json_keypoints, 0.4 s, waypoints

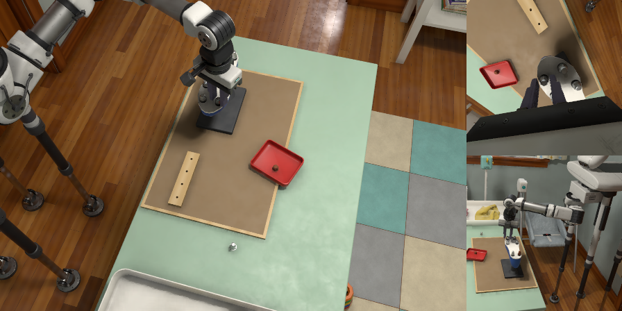R 734 129 181, 0 0 -100, -88 48 0, 23. Camera 865 -550 1051, -7 51 -86, 99 14 0
{"arm": {"points": [733.5, 129.0, 300.9, 752.4, 118.3, 181.0, 714.7, 138.8, 180.9]}}

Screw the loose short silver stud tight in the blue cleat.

{"arm": {"points": [733.4, 128.4, 300.6, 743.3, 130.7, 180.6, 723.9, 125.9, 180.5]}}
